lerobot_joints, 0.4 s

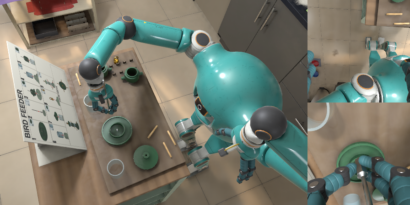R joints 120 56 -66 81 112 -99 -118, 543 -101 107, -11 21 -97, -99 8 13, 1, tips 0 -10 145, 12 8 146, -12 8 147. L joints 38 135 42 103 -28 115 -37, 262 264 314, 0 0 -100, 0 -100 0, 126, tips 0 75 145, 12 -74 147, -12 -74 147. Torso joints 379. Base. Camera 597 357 1019, -23 -41 -88, -93 37 7
{"right_j1.pos": 120.3, "right_j2.pos": 56.0, "right_j3.pos": -65.6, "right_j4.pos": 80.7, "right_j5.pos": 111.7, "right_j6.pos": -98.9, "right_j7.pos": -118.1, "right_grip.pos": 1, "right_thumb_x.pos": 0.0, "right_thumb_y.pos": -10.1, "right_thumb_z.pos": 145.1, "right_index_x.pos": 11.5, "right_index_y.pos": 8.1, "right_index_z.pos": 146.4, "right_middle_x.pos": -11.5, "right_middle_y.pos": 8.2, "right_middle_z.pos": 146.7, "left_j1.pos": 37.8, "left_j2.pos": 134.9, "left_j3.pos": 41.6, "left_j4.pos": 103.5, "left_j5.pos": -28.2, "left_j6.pos": 115.3, "left_j7.pos": -36.7, "left_grip.pos": 100, "left_thumb_x.pos": 0.0, "left_thumb_y.pos": 75.1, "left_thumb_z.pos": 145.4, "left_index_x.pos": 11.5, "left_index_y.pos": -74.1, "left_index_z.pos": 146.5, "left_middle_x.pos": -11.5, "left_middle_y.pos": -74.1, "left_middle_z.pos": 146.5, "t1.pos": 378.6, "forward.pos": 0.0, "left.pos": 0.0, "turn_left.pos": 0.0}

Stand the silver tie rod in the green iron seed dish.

{"right_j1.pos": 119.4, "right_j2.pos": 44.6, "right_j3.pos": -66.3, "right_j4.pos": 74.9, "right_j5.pos": 108.6, "right_j6.pos": -100.3, "right_j7.pos": -135.6, "right_grip.pos": 0, "right_thumb_x.pos": 0.0, "right_thumb_y.pos": 5.3, "right_thumb_z.pos": 137.6, "right_index_x.pos": 11.5, "right_index_y.pos": -2.8, "right_index_z.pos": 141.7, "right_middle_x.pos": -11.5, "right_middle_y.pos": -2.4, "right_middle_z.pos": 142.0, "left_j1.pos": 38.0, "left_j2.pos": 135.0, "left_j3.pos": 41.7, "left_j4.pos": 103.2, "left_j5.pos": -28.1, "left_j6.pos": 115.4, "left_j7.pos": -36.7, "left_grip.pos": 100, "left_thumb_x.pos": 0.0, "left_thumb_y.pos": 75.1, "left_thumb_z.pos": 145.4, "left_index_x.pos": 11.5, "left_index_y.pos": -74.1, "left_index_z.pos": 146.5, "left_middle_x.pos": -11.5, "left_middle_y.pos": -74.1, "left_middle_z.pos": 146.5, "t1.pos": 377.7, "forward.pos": 0.0, "left.pos": 0.0, "turn_left.pos": 0.0}
